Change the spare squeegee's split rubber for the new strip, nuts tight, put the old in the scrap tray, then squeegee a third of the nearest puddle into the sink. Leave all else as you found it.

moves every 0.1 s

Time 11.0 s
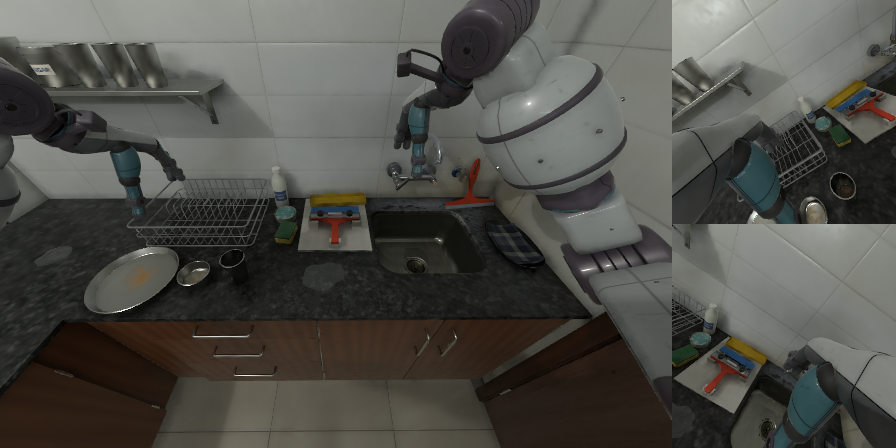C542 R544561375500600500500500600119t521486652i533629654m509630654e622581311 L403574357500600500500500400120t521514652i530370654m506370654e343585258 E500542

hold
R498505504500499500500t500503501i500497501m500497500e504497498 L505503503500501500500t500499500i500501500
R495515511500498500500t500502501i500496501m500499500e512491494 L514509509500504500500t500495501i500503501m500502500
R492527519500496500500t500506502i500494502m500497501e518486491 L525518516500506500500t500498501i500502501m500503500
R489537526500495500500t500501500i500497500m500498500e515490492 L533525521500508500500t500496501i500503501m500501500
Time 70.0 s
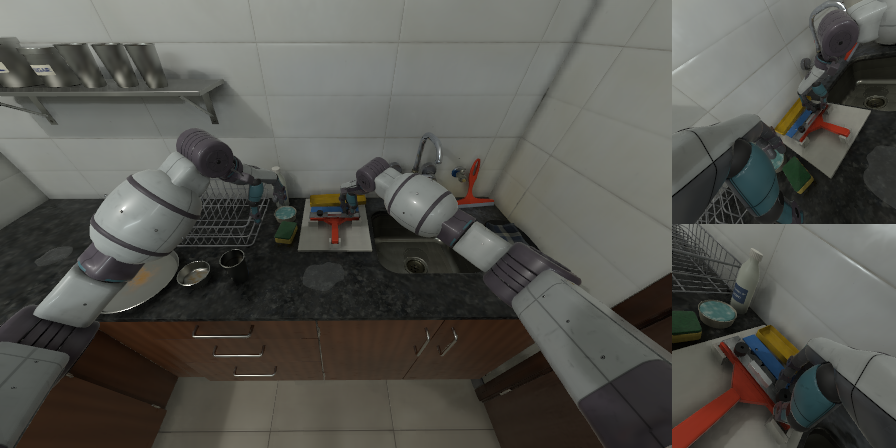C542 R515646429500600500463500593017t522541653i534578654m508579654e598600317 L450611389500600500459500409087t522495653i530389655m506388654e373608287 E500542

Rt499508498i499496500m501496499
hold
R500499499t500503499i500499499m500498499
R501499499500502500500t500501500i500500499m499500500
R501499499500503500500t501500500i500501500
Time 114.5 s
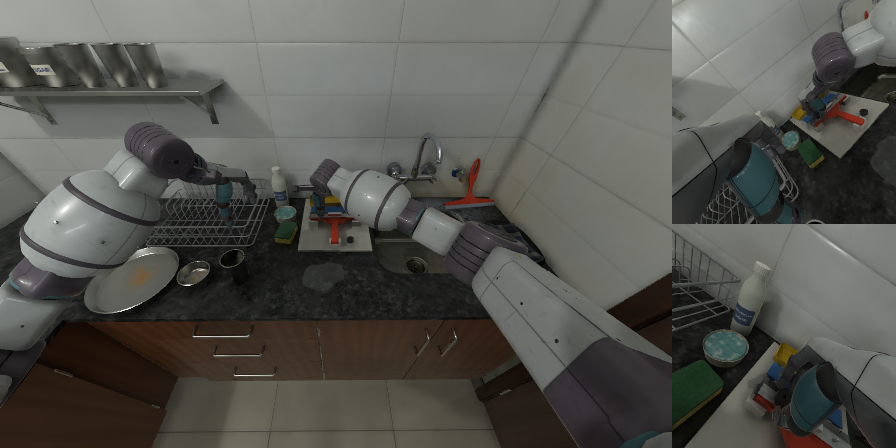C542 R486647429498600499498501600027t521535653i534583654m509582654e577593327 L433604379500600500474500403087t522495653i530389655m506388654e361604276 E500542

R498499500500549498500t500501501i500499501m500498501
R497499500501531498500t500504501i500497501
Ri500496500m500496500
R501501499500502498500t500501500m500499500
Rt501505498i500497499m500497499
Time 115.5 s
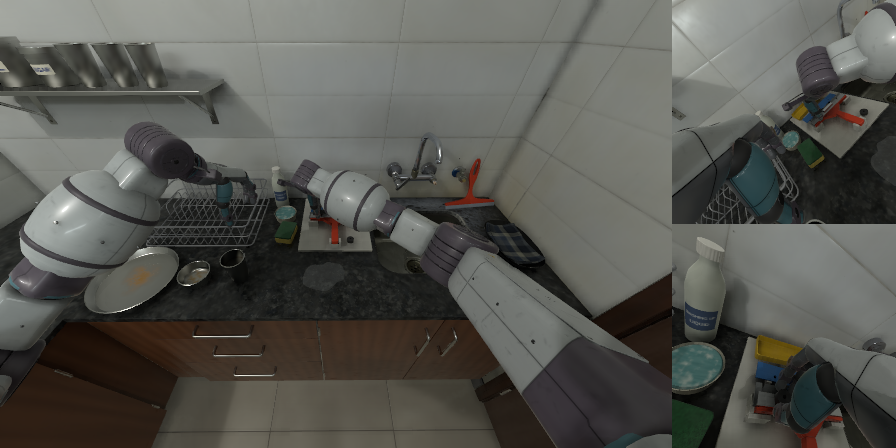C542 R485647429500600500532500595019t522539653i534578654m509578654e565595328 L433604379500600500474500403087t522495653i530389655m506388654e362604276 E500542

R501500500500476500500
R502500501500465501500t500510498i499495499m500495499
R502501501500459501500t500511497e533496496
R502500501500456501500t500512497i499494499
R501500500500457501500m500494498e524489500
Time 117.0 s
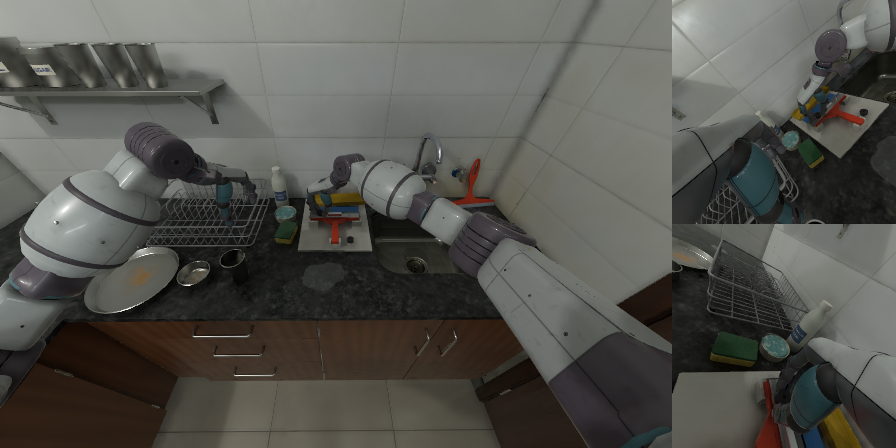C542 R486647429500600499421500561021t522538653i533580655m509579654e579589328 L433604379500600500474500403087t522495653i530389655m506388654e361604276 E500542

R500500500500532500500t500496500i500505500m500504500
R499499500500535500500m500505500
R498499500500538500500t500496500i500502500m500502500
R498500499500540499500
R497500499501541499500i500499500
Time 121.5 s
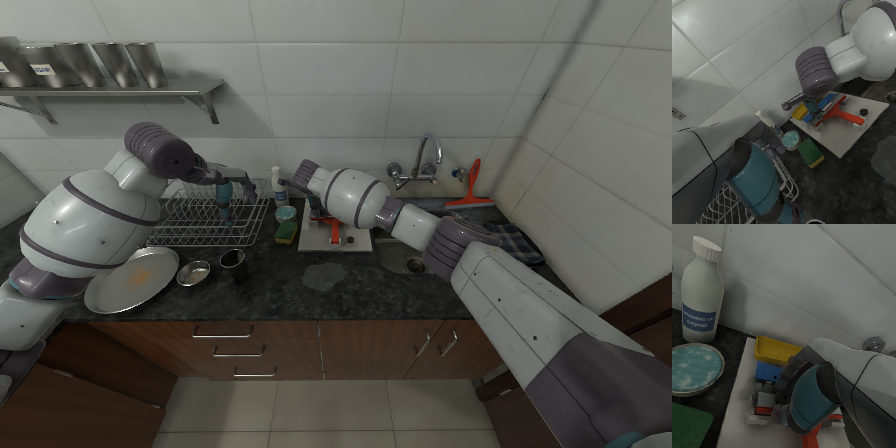C542 R485647429499600500535501594021t522537653i534579654m509579654e565592329 L433604379500600500474500403087t522495653i530389655m506388654e361604276 E500542

Rt500502500i499500500m500499500
Rt500505499i499499500m500498499
Rt500505498i499499499m500497499
R500500501t500507498i500496499m500495499
Rt501508498i500495499
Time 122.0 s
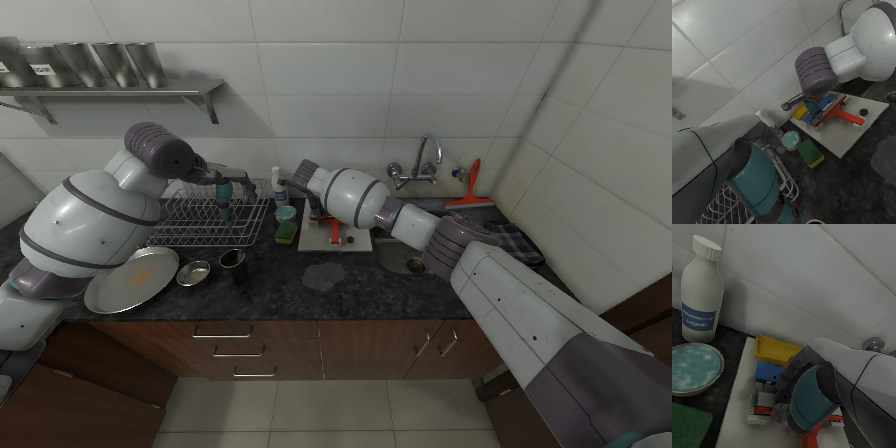C542 R485647429500600499535501594019t522539652i533578654m509579654e565592329 L433604379500600500474500403087t522495653i530389655m506388654e361604276 E500542

R500500500500497500500
R500500499500487500500
R501500499500476500500t500508498m500495498
R502501500500465501500t500509498
R502501500500459501500t499510497i499495498e534495496
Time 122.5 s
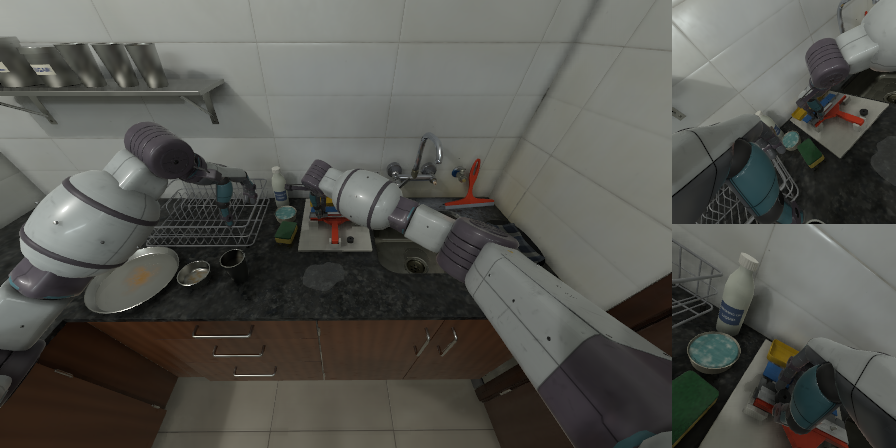C542 R485647429501600500498500600018t523539653i534577654m509577654e573592328 L433604379500600500474500403087t522495653i530389655m506388654e361604276 E500542

R502500500500457501500t499512497i499494498m499495498
R502500500499457501500t499512497m499494498e524489499
R502500501499460502500e516488501
R502499501500463502500
R502499501500465502500
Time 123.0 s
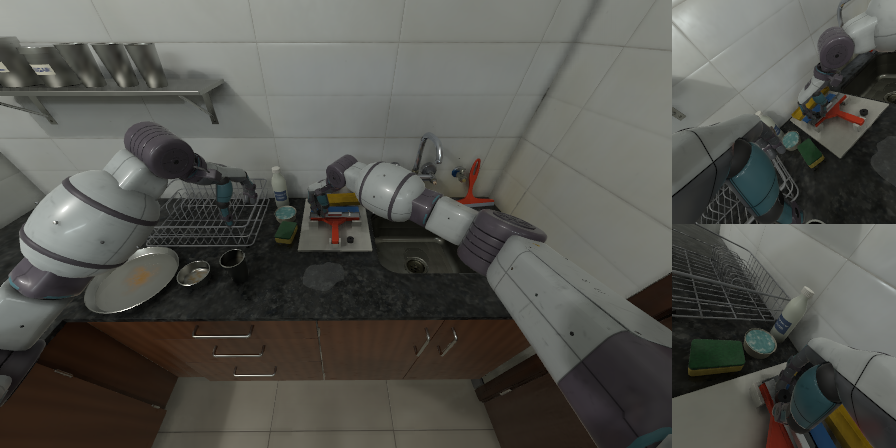C542 R486647429501600500434500575017t522540653i533577654m508577654e583587328 L433604379500600500474500403087t522495653i530389655m506388654e361604276 E500542

R501500501499466502500
R500499501499472501500
R500499501499484501500
hold
hold
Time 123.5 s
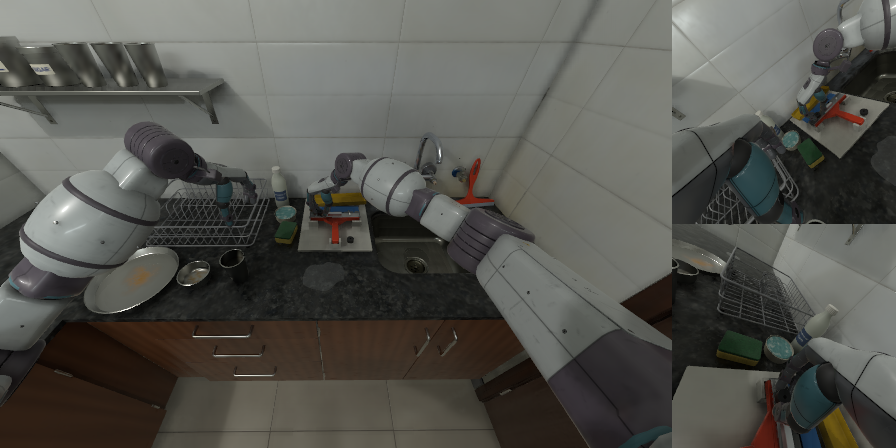C542 R486646429500600499413500550017t522540653i533577654m508577654e578587329 L433604379500600500474500403087t522495653i530389655m506388654e362604276 E500542

hold
R500500499
hold
R500500500500501500500t499506498i500497499m500497499
R500500500501502500500t501500500i500501500m500499500
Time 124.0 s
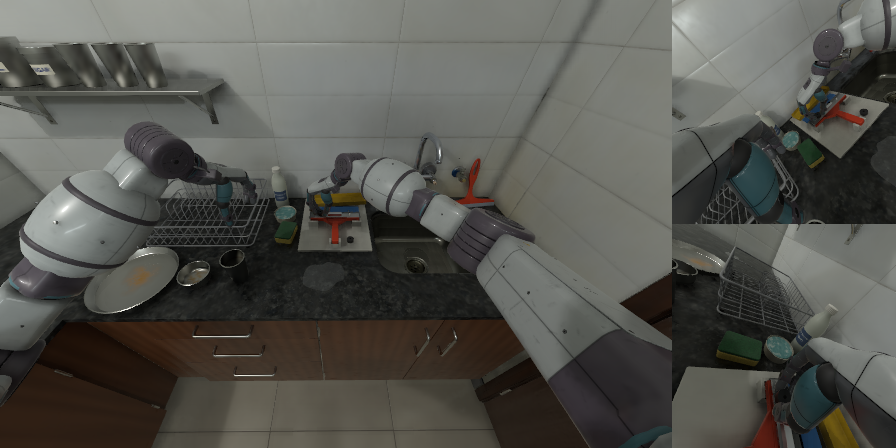C542 R486646429500600499414500551018t522539653i534578654m508577654e578587329 L433604379500600500474500403087t522495653i530389655m506388654e361604276 E500542

R500500499501503500500t500499500m500501500
R500500499500504500500
R499500499500511500500t500499500i500501500m500501500
R499500500500522500500i500501500m500501500
R500500499500531500500t500497500i500504500m500504500
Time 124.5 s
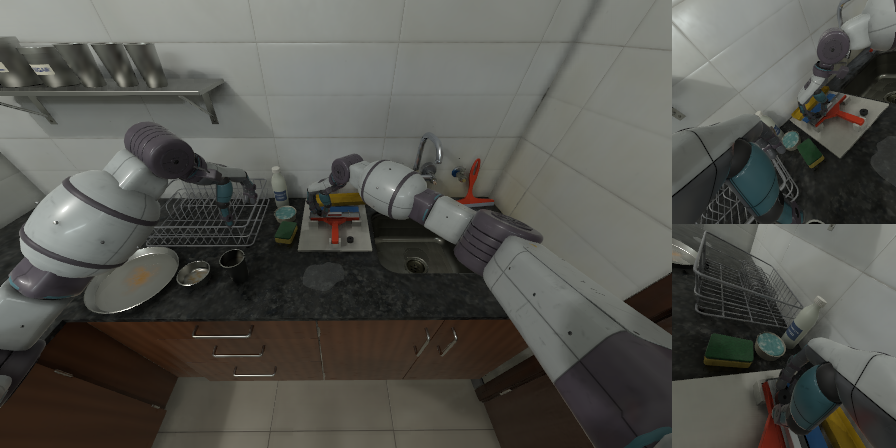C542 R486647429500600500428500569022t522537653i534580654m508580655e581587328 L433604379500600500474500403087t522495653i530389655m506388654e361604276 E500542

R500499499500535500500t500497500i500503500
R499499499500537500500m500502500
R498500499500538499500m500501500
R498501499500540499500t500499500
R498500500501545499500
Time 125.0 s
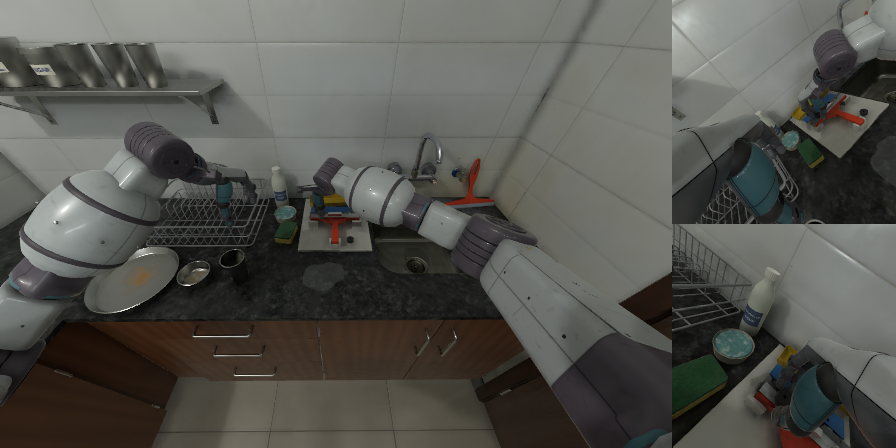C542 R486646428499600499487501599028t522534653i534582654m508583655e580589328 L433604379500600500474500403087t522495653i530389655m506388654e361604276 E500542

R499501500500552498500t499499500i500501500
R498500500500544498500t499503500i500498500m501496500e458502506
R498499500501524498500t499504500i500496500m501495500
Rt500504500m500495500
Rt500504500i500496500m500499500
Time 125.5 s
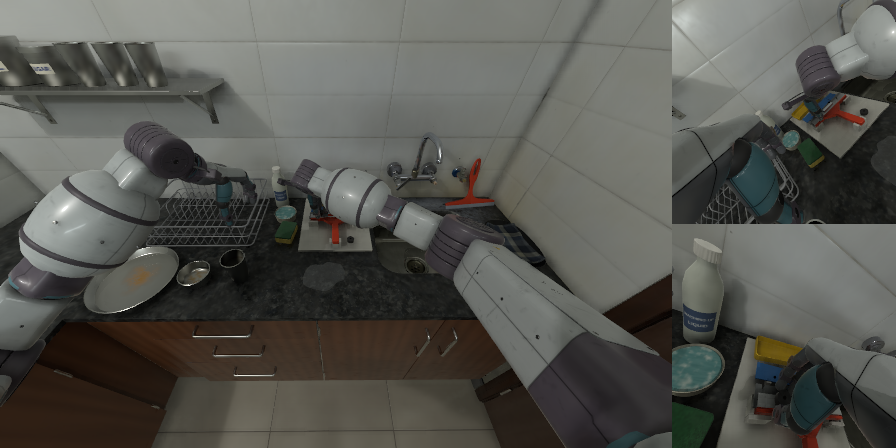C542 R485646428499600500535500594022t521537653i534579654m509579655e567591329 L433604379500600500474500403087t522495653i530389655m506388654e362604276 E500542

Rt500501500i500501500m500498499
Rt500505499i499499500m500497499
Rt501508498i499497499m500495498
Rt500506498i499497499m500497498
Ri500497499m500496499
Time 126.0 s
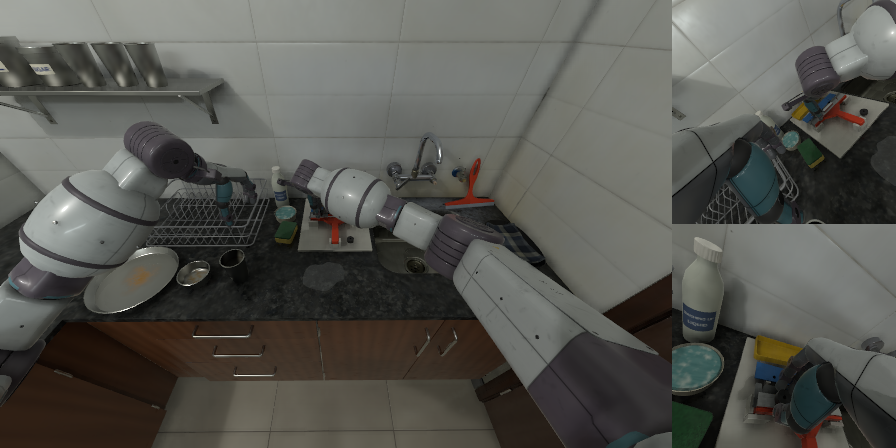C542 R485646428500600500535500594019t522538653i533578654m509578654e566591329 L433604379500600500474500403087t522495653i530389655m506388654e362604276 E500542

R500500500t500507498i500496499m499495499
R500500500500495500500t500508498
R500500500500485500500
R501500500500473500500
R502500500499462500500t500510498i499496499m500495498e533495496
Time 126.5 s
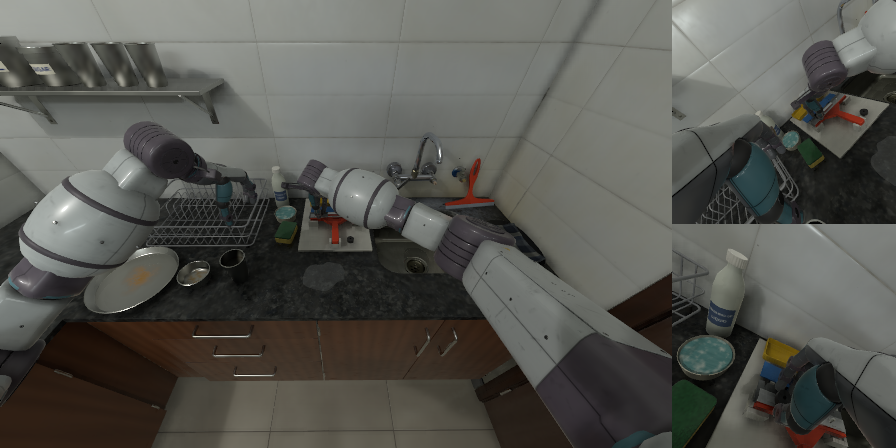C542 R485646429501600500509500600018t522538653i534578654m508577654e571591329 L433604379500600500474500403087t522495653i530389655m506388654e362604276 E500542

R502500500499457501500t500511497i499495499
R502500500500456501500t500512497m500494498
R501501500500458502500e521489499
R501500501500461502500t500513496i499494498m500493497
R501500502499464502500
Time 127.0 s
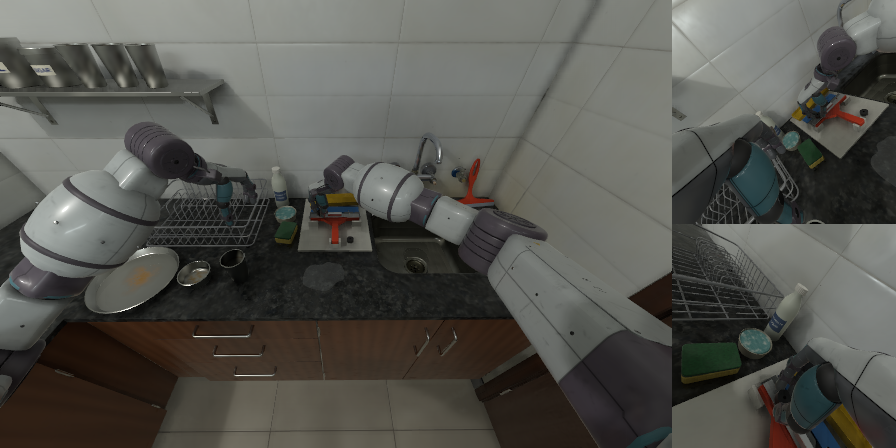C542 R486647429501600500440500580017t522539653i533578654m509577654e583586329 L433604379500600500474500403087t522495653i530389655m506388654e361604276 E500542

R501502501499466501500
R501501502499466501500t500511497m500494498
R500501501500476501500t500505499i500498499m500497499
R500501501500490501500t500501500i500501500m500501500e495498502
R499501500499500500500t500499500
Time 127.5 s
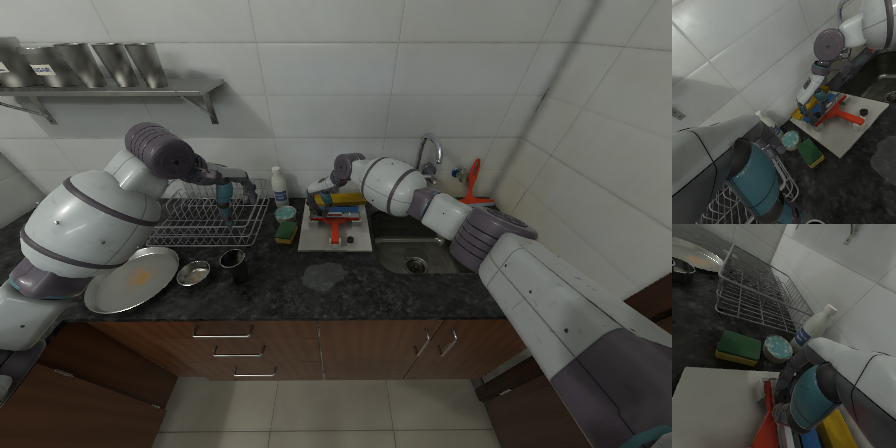C542 R486646429500600500415500552019t522538653i534578654m509577654e579586329 L433604379500600500474500403087t522495653i530389655m506388654e361604276 E500542

R500501500499504500500i500501500m500501500
R499501499500513500500t500499500i500501500m500501500e506510496
R500501499500525500500t500499500i500502500m500502500e509519491
R499501499500534500500t500497500i500504500m500504500
R500498500501537500500i500502500
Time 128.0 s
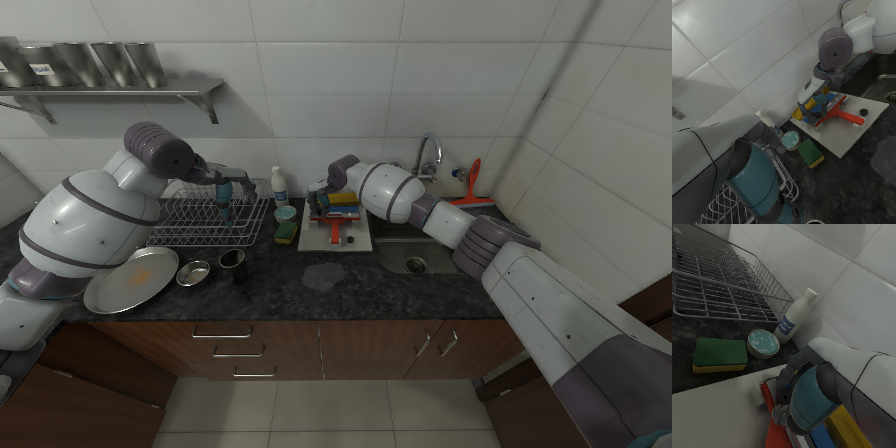C542 R486647429500600499439501580025t522536653i534582654m509581654e581590327 L433604379500600500474500403087t522495653i530389655m506388654e361604276 E500542

R499498499501539500500m500503500
R499500499500540500500
R498500500500543499500t500499500i500501500
R498500500500549498500
R498500500501552498500t500501500m500499500e456503506
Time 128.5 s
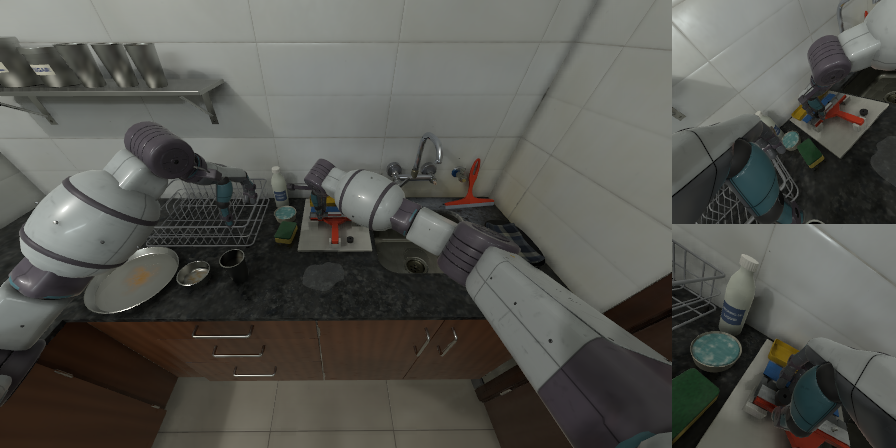C542 R485647428498600498512502599029t521534653i534583654m509583655e574594327 L433604379500600500474500403087t522495653i530389655m506388654e361604276 E500542

R498499500501537498500t500504500i500497500m500495500
R499499500501516498500
Rt500504500m500495500
Ri500497501m500501500
Rt500498500i500497500
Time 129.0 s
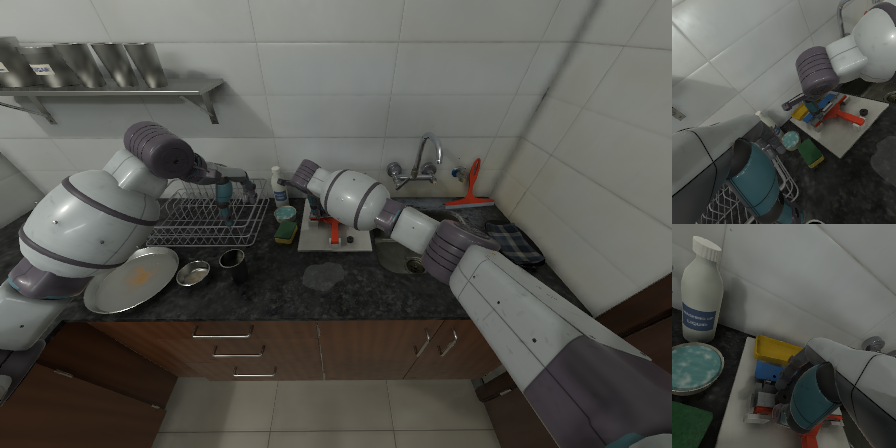C542 R485646428500600500535501594021t522537653i534579655m509580655e565594328 L433604379500600500474500403087t522495653i530389655m506388654e361604276 E500542

Rt500499500i500501500m500499499
Rt500505499i500500499m500495499
R500500500500499500500t500508498i499498499m500494498
R500499500500491500500t500506499i500498500m500496499
R501499500500480500500
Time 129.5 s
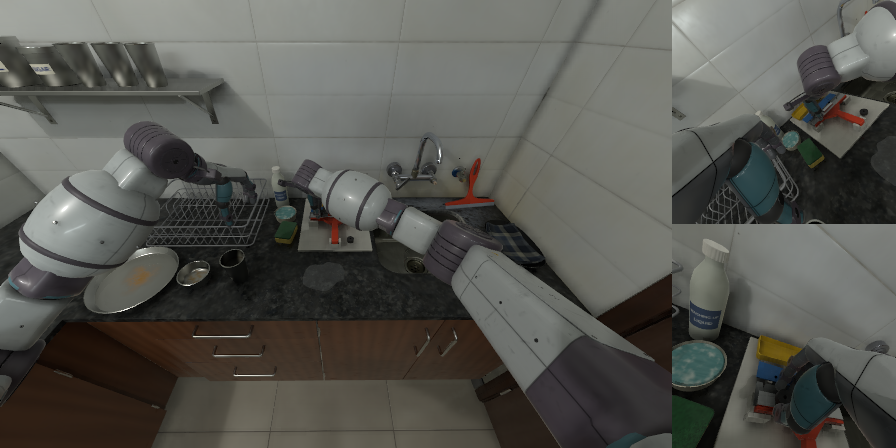C542 R485646428500600500527500596019t522539653i534579654m509578654e566594328 L433604379500600500474500403087t522495653i530389655m506388654e362604276 E500542

R501500500500468500500t500506499m500496499e531497496
R502500500500460501500t500507498i499498499m500495498
R502499500500456501500t499508498i499497499
R502500500500457502500t499510497i499496499m500494498e526492498
R501499501500459502500t499511497i499495499e519485502
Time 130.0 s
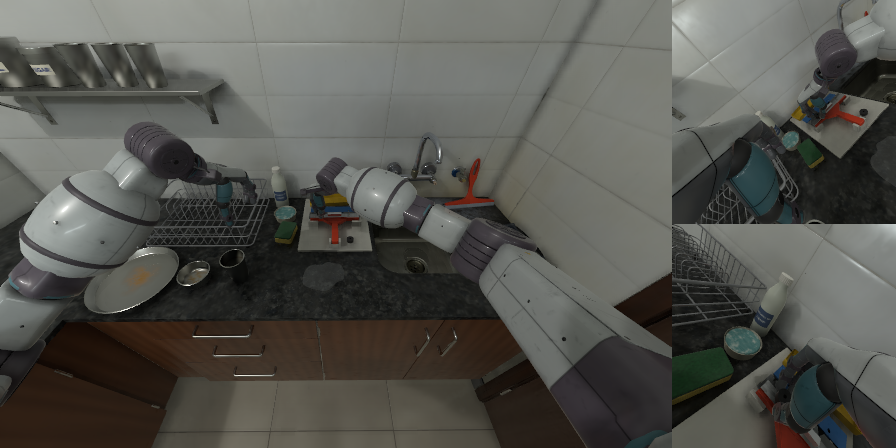C542 R485647429501600500459500591018t523540653i533578654m509577654e580591327 L433604379500600500474500403087t522495653i530389655m506388654e361604276 E500542

R502499502499462502500m500494498
R502499502499463501500
R501499502499465501500
R500499502500470502500t499507498i500497499m500496498
R500499501500483502500t500502500i500499500m500499500
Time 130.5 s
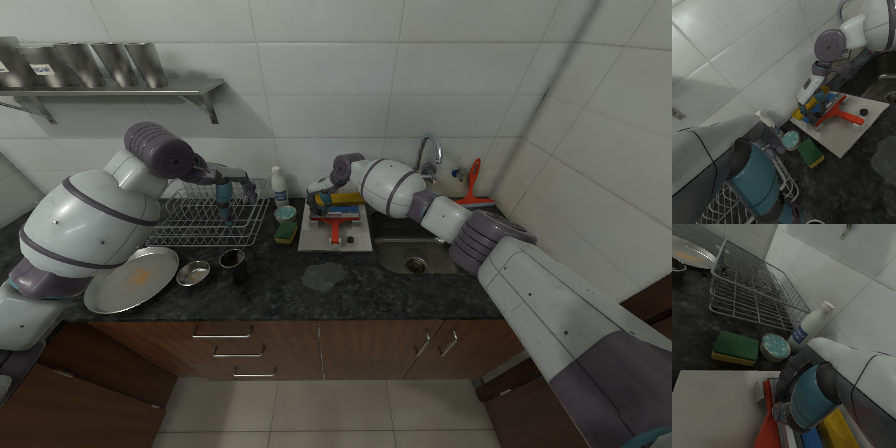C542 R486646429500600500415500553018t523540653i533578654m509577654e579588329 L433604379500600500474500403087t522495653i530389655m506388654e361604276 E500542

R500500500500496501500t500499500i500501500m500501500
R500499500499503500500
R500500499499507500500t500499500i500501500m500501500
R500500499500518500500i500501500m500501500
R500500499500529500500t500497500i500504500m500503500
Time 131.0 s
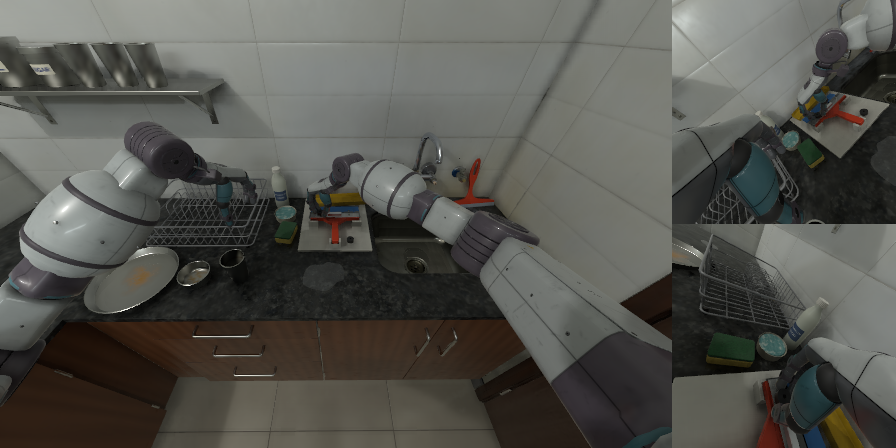C542 R486646429500600499425500566022t523537653i533580655m509580655e580588328 L433604379500600500474500403087t522495653i530389655m506388654e362604276 E500542

R500500499500535500500m500503500
R499499499500537500500
R499500499501539499500t499498500i500501500m500502500
R498500500501540499500i500499500
R498500500501544499500i500499500
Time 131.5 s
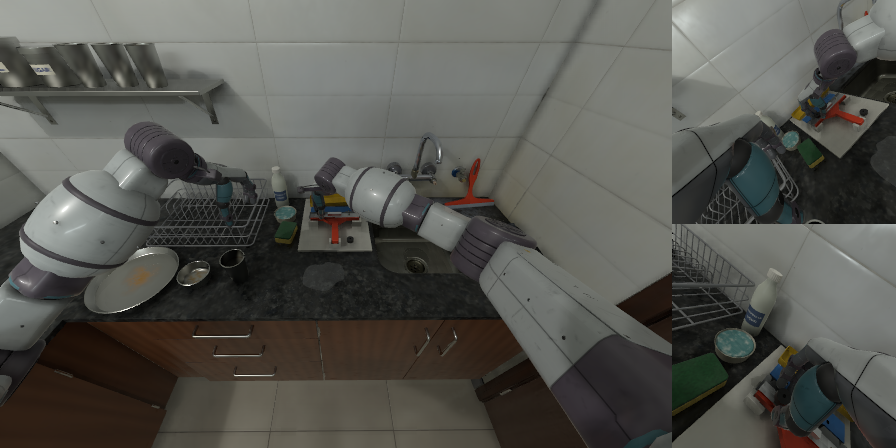C542 R486646429499600499483501599029t522534653i533583655m509583655e580590327 L433604379500600500474500403087t522495653i530389655m506388654e361604276 E500542

R498500500500551499500t499499500
R498500500500548498500t499502500i500498500m500497500
R498500499501529498500t499504500i500495500m500495500
Rm500495500
Rt500504500i500495500m500499500
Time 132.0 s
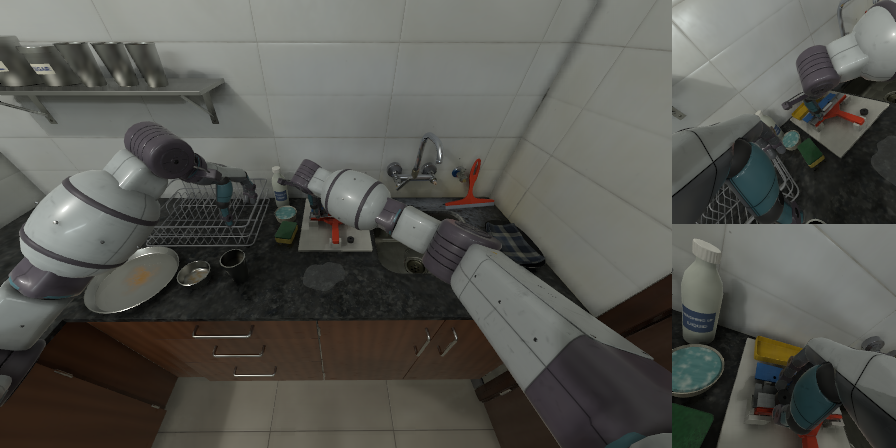C542 R485646429499600500535500594022t521537653i534579655m509579655e566593328 L433604379500600500474500403087t522495653i530389655m506388654e362604276 E500542

Rt500502499i500500499m500499499
Rt501507498i500498499m500497498
Rt501512496i499496498m500494497
Rt501510497m500495498
Rt500507498i499496499m500496499
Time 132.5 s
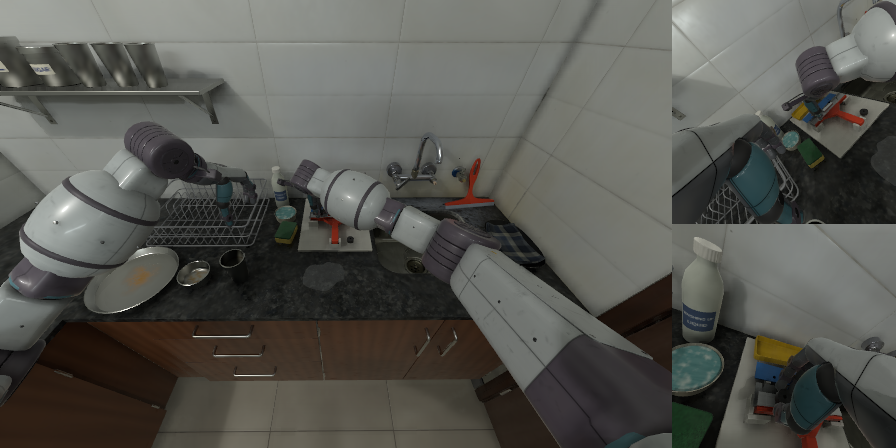C542 R485646429500600500535500594019t522539652i533579654m509578654e566593328 L433604379500600500474500403087t522495653i530389655m506388654e362604276 E500542

Rt500506499
R500499500500496500500e504496501
R500500500499486500500e514496500
R501500500499475500500
R502501500500465500500t500508498
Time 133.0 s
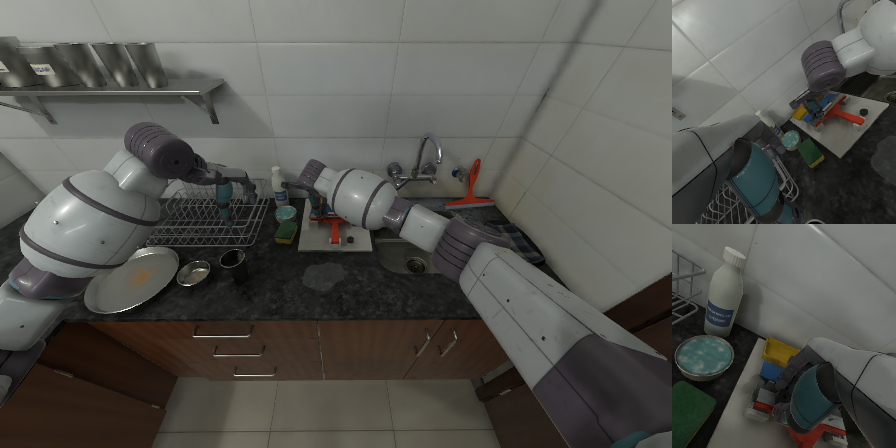C542 R485646429501600499511500599019t522539653i533578654m509578654e570592328 L433604379500600500474500403087t522495653i530389655m506388654e362604276 E500542

R502500500500459501500t500509498i500495499m500496499e534495496
R502500500500456501500t500511497m499495498
R502500501500457502500i499494499e523489499
R502500501500460502500t500512497i499493498m500493498
R502499501499463502500e506490502
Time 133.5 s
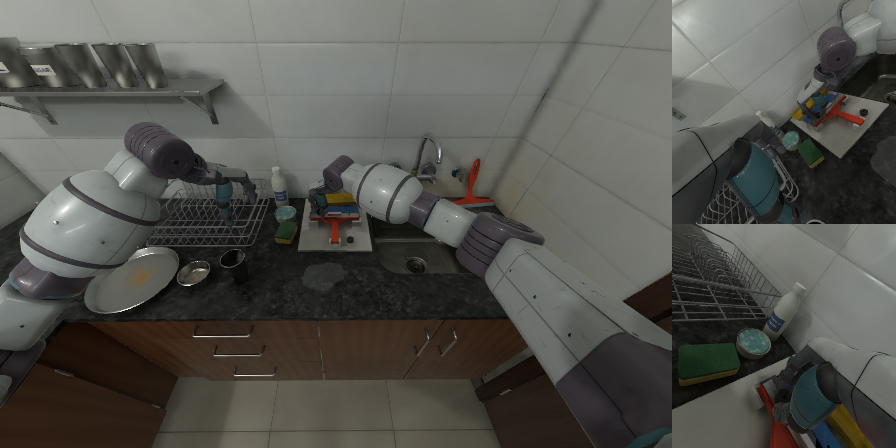C542 R486646429501600500442500582018t522540653i534578654m509578654e582588328 L433604379500600500474500403087t522495653i530389655m506388654e361604276 E500542

R501501500499464501500
R501500501499465501500
R500500501500474501500
R500500501500487501500
hold
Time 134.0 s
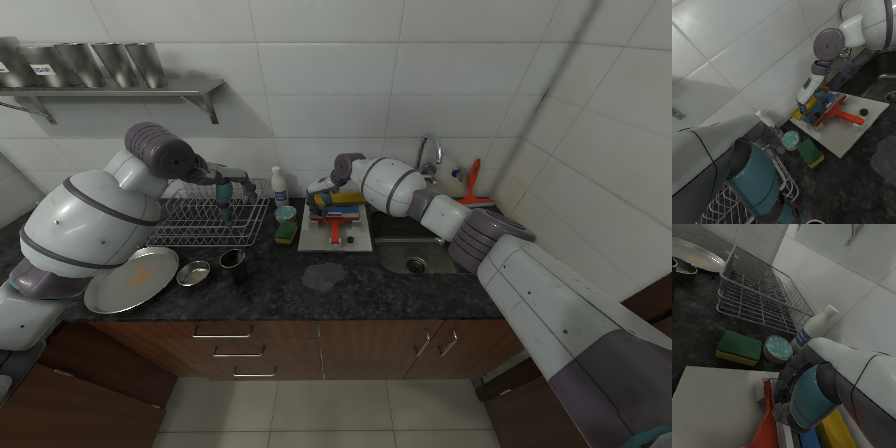C542 R486646429500600501414500550018t522539653i534577654m509577654e578587329 L433604379500600500474500403087t522495653i530389655m506388654e361604276 E500542

Rt499508498i499496499m500496499
hold
R500500500499501500500t500504499i499498500m500498499
R500500500499502500500t501500500i500499500m500499500
R500500500500503500500t500499500i500500499m500500499
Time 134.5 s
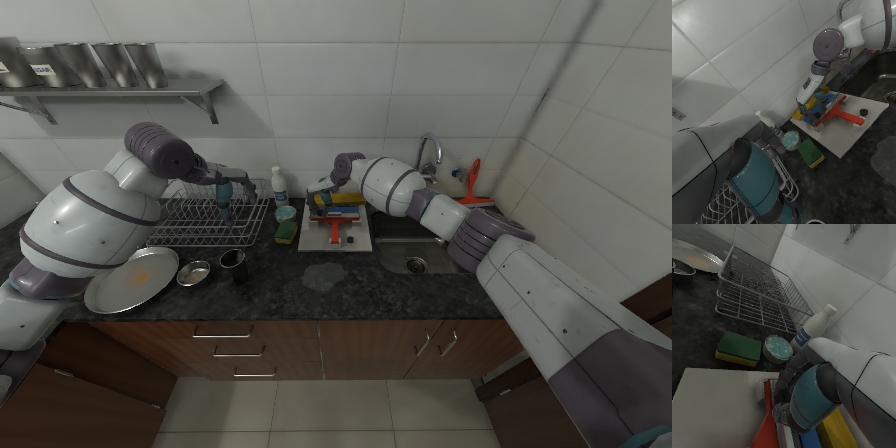C542 R486646429500600500415500552020t522538653i534578655m509578655e578587329 L433604379500600500474500403087t522495653i530389655m506388654e361604276 E500542

R500500500500504500500i500501500m500501500
R500500499500512500500t500499500
R500500499500523500500i500502500m500502500e511504496
R499500499500532500500t500497500i500504500m500504500
R499500499500535500500m500504500
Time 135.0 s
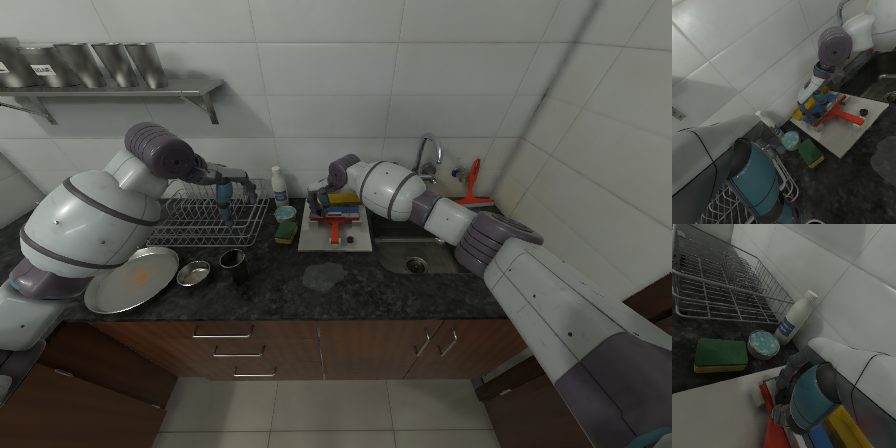C542 R486646429500600499438501578025t522536653i534582654m509581654e582588328 L433604379500600500474500403087t522495653i530389655m506388654e361604276 E500542

R499500500501537499500i500501500
R499501500501538499500t500498500m500501500
R498500499501540499500i499500500
R499500499500546499500e472504505
R498500500500552499500t499500500m500499500
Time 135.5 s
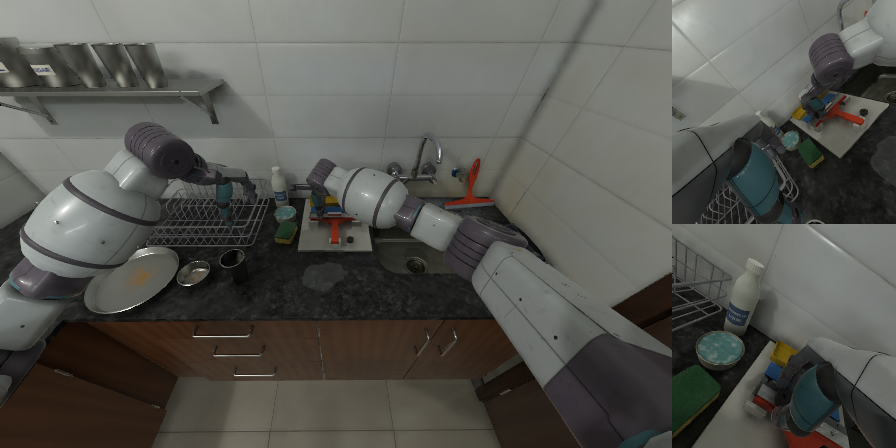C542 R486646429499600499507501600029t522533653i533583654m509583655e576591328 L433604379500600500474500403087t522495653i530389655m506388654e361604276 E500542

R498500500501542498500t500504500i500497500m500496500
R497500499501522498500t500505500i500496500m500495500
Ri500496500m500495500
Rt500501500i500499500m500499500
Rt500502499m500498499
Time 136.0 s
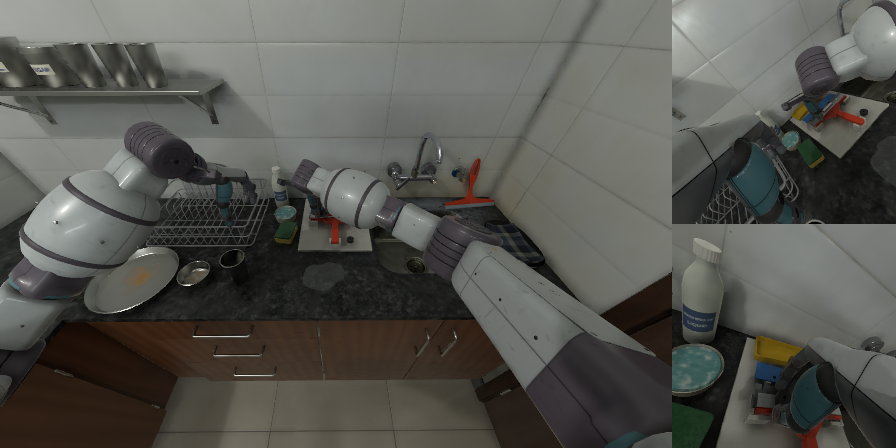C542 R485646429500600500535500594022t522537653i533579654m509579655e566592329 L433604379500600500474500403087t522495653i530389655m506388654e361604276 E500542

Rt500506498i500498499m499497498
Rt500505499i500499500
Rt500505499i500498500
R500499500500493500500t500506499i500498500m500496499
R501500500500483500500t501507498i500497499e517496499
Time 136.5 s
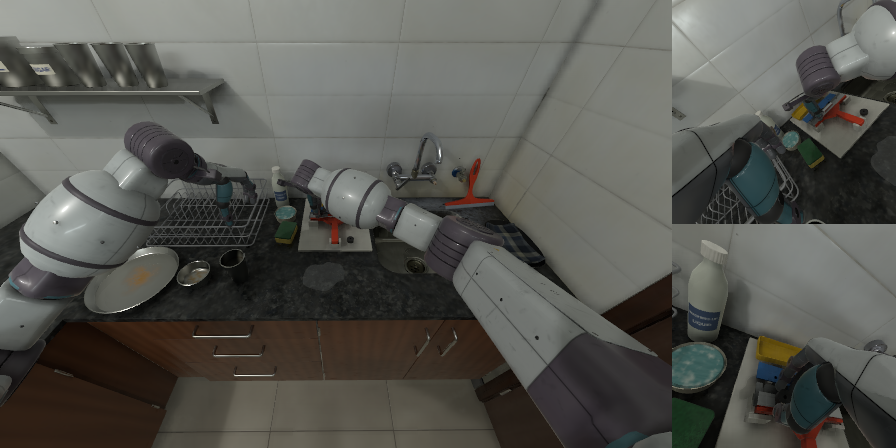C542 R485646429500600500529500596019t522539653i534578655m509578654e567591329 L433604379500600500474500403087t522495653i530389655m506388654e362604276 E500542

R502500500499472500500t501508498i499496499m500495499
R502499500499462501500t500509498
R502501500500457501500t499510497i499495498m500495498e534496496
R502500500500456501500t499511497i499494498m500494498
R502500500500458501500e521488500
